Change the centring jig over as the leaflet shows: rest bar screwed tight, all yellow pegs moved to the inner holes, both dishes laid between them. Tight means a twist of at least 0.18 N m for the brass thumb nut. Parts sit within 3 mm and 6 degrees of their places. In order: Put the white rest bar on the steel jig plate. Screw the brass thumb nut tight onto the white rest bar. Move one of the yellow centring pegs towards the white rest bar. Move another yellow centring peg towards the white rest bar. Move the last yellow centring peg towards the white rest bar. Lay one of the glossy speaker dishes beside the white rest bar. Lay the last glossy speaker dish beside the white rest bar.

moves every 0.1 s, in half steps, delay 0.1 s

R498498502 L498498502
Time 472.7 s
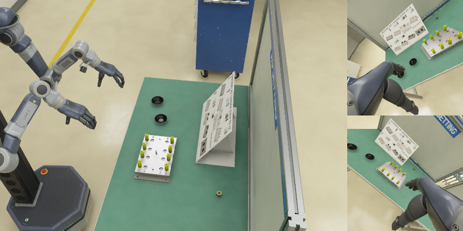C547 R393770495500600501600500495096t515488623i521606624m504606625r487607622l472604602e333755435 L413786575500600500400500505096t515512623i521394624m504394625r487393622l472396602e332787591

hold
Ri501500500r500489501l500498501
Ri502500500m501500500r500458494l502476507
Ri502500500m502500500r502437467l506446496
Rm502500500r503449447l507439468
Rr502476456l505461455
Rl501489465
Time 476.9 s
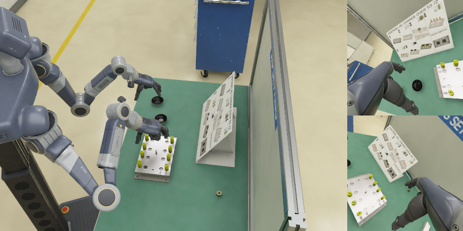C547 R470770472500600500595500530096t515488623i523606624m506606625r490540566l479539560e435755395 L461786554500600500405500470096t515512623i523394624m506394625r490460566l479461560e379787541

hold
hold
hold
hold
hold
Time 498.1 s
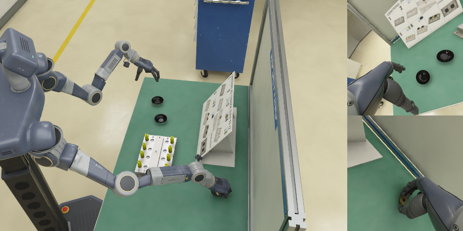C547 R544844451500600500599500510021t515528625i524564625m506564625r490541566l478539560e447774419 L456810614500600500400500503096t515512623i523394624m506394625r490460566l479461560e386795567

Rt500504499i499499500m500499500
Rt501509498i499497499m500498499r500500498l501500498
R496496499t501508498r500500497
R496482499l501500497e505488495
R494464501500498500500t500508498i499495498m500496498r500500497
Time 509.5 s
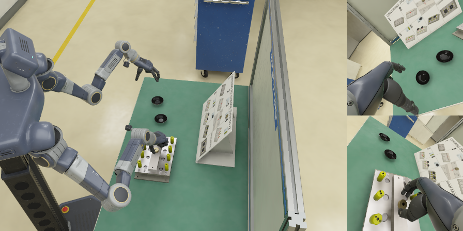C547 R471831508500600500560500580036t514518625i524569626m506570625r490540566l479539560e439782411 L456810614500600500400500504096t515512623i523394624m506394625r490460566l479461560e386795567

R498498489t504509499
R501498460t501506499
R503498464t499503499
R501498482t496501500
Rt496500500
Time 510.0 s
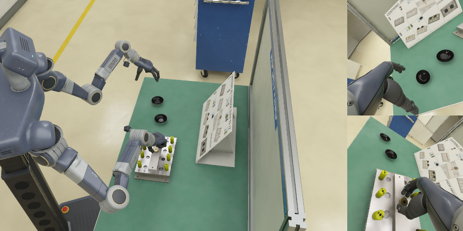C547 R470830505500600500560500580027t520528624i524570626m506570625r490540566l479539560e437783407 L456810614500600500400500504096t515512623i523394624m506394625r490460566l479461560e386795567

Rt497498500
Rt498496500
hold
R482500499
R451502499e491510496
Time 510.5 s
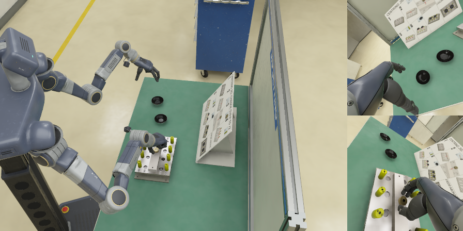C547 R470830505500600500560500580031t515525624i524570626m506570625r490540566l479539560e436783407 L456810614500600500400500504096t515512623i523394624m506394625r490460566l479461560e386795567

R453500500
R482500499m500495500
R507500495m500493499
R518500489
R526500482m500494499
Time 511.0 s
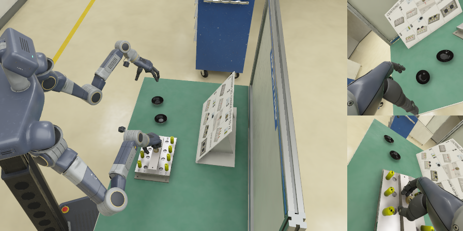C547 R465831505500600500560500580032t515524624i524570626m507573626r490540566l479539560e435784406 L456810614500600500400500504096t515512623i523394624m506394625r490460566l479461560e386795567

R536500472m499493499
R532502467m499491498
R523500472m499491497
R515500472i499495499m500494497
R509500475i498492499m500502500
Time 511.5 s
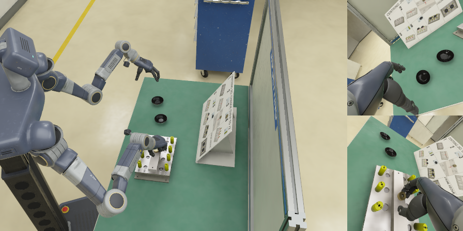C547 R472831500500600500560500580032t515524624i525576626m506566624r490540566l479539560e435782402 L456810614500600500400500504096t515512623i523394624m506394625r490460566l479461560e386795567

R510500500i498491498m500504501
R521500540i499491499m500505502
R517498552i500494499
R499498530i500501500e518492526
R484498507
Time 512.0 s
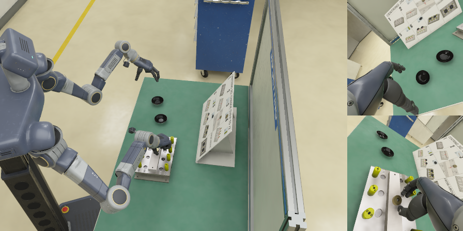C547 R476831505499600500560501580029t515524624i523566625m506570625r490540566l479539560e438781408 L456810614500600500400500504096t515512623i523394624m506394625r490460566l479461560e386795567

R477498506i500503501
R474498511t504503501
R474498518t506504501
R480500521
R488500522t507508500
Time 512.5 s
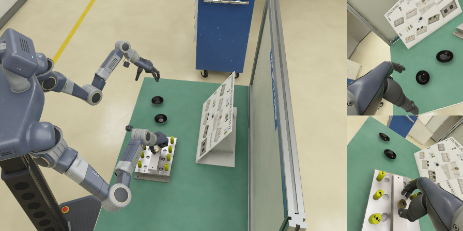C547 R472831507500600500560500580036t511518625i523569626m506570626r490540566l479539560e439782410 L456810614500600500400500504096t515512623i523394624m506394625r490460566l479461560e386795567

R479500504t505509499
R454500471t502508499
R456498461t498501499
R486496477t497497500
R510498490e507488495
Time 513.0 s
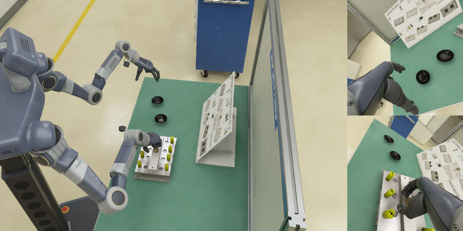C547 R463831505500600500560500580028t517527624i523569626m506571626r490540566l479539560e434785406 L456810614500600500400500504096t515512623i523394624m506394625r490460566l479461560e386795567

R522500492m500498499
R530502483t499499500
R534500472m499496499
R532500469
R524500470m498493498
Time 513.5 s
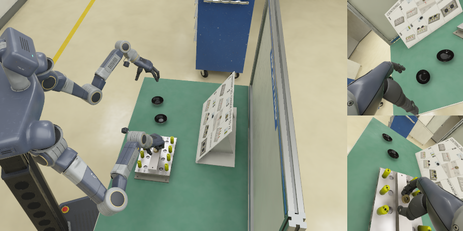C547 R469831503500600500560500580034t515524624i524572626m507573626r490540566l479539560e435782404 L456811615500600500400500504096t515512623i523394624m506394625r490460566l479461560e386795567

R515500472i499495499
R509500475i499492498m500501500
R510500500i499491498
R521498542i499491498
R517498554i500495499
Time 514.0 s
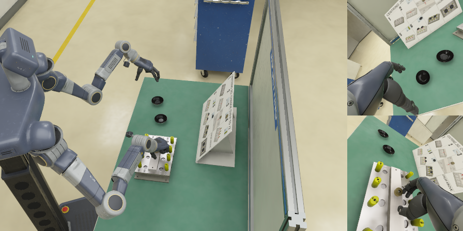C547 R474831500500600500560500580030t515524624i523569625m506569625r490540566l479539560e437781406 L456810614500600500400500504096t515512623i523394624m506394625r490460566l479461560e386795567

R499498528i500501500e518494526
R484498507i500503501e504498503
R477498506i500503501
R474500511t504503500
R474500518t506503500
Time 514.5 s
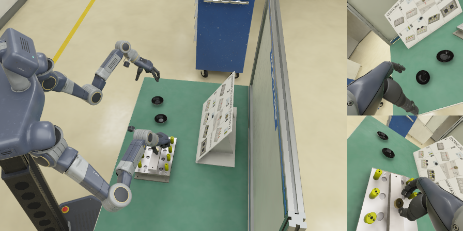C547 R474831506500600500560500580033t510521624i523569625m506570625r490540566l479539560e439781409 L456810614500600500400500504096t515512623i523394624m506394625r490460566l479461560e386795567

R480500523t508505499
R485498524t508508499
R477498504t505509499
R455500469t502507499
R457500460t498500500
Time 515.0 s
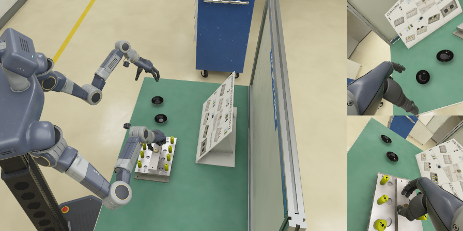C547 R469831510500600500560500580029t518525624i523569625m506570625r490540566l479539560e438783411 L456811614500600500400500504096t515512623i523394624m506394625r490460566l479461560e386795567

R486498477t497498500e493498482
R512500490t497497501
R522500492
R530500483m499497499
R536500472m499496499
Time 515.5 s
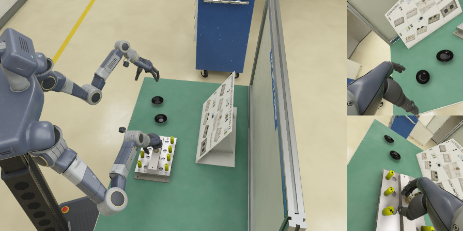C547 R465831505500600501560500580032t516524625i523569625m507573626r490540566l479539560e435783406 L455810614500600500400500504096t515512623i523394624m506394625r490460566l479461560e386795567

R530500469m499494499
R521500471m499493499
R515500472
R511500476i499492499m500501500
R512500500i499490499
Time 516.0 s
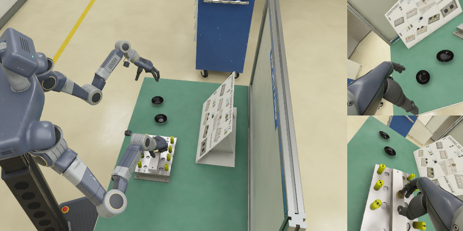C547 R472831499500600500560500580033t516524625i524576626m506567625r490540566l479539560e435782402 L456810614500600500400500504096t515512623i523394624m506394625r490460566l479461560e386795567

R521500540i499490498
R517498552e535488551
R499498528i500501500
R484498509i501504501
R477498506
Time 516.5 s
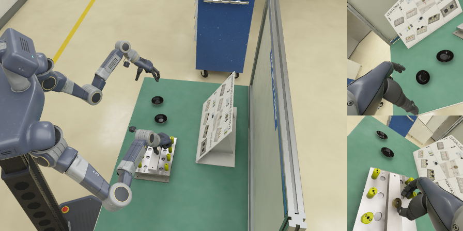C547 R475831506500600500560501580031t513522625i523567625m506570625r490540566l479539560e439780409 L456811614500600500400500504096t515512623i523394624m506394625r490460566l479461560e387795567

R474500511t504503499
R474500518
R478500522t507505499
R485498524t507508499
R495498505t505509499
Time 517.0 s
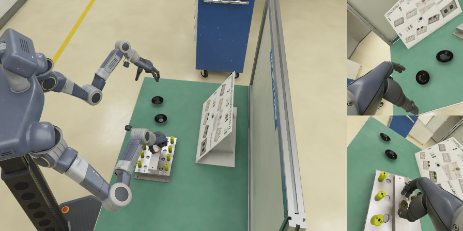C547 R470831509500600500560500580036t515519625i524569625m506570625r490540566l479539560e439782412 L456810614500600500400500504096t515512623i523394624m506394625r490460566l479461560e386795567

R501498470t502507499
R502498458
R501498474t498502500
R499498492t497501500
Rt497497501
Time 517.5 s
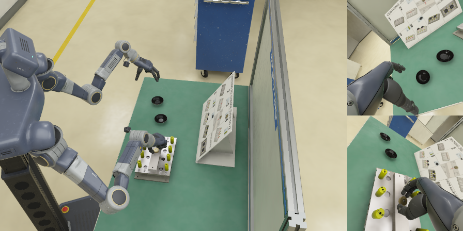C547 R470831505500600500560500580027t519528624i524570625m506570625r490540566l479539560e437782407 L456810614500600500400500504096t515512623i523394624m506394625r490460566l479461560e386795567

Rt497496501
hold
R492498499
R468500498e494504497
R445502498e489510494
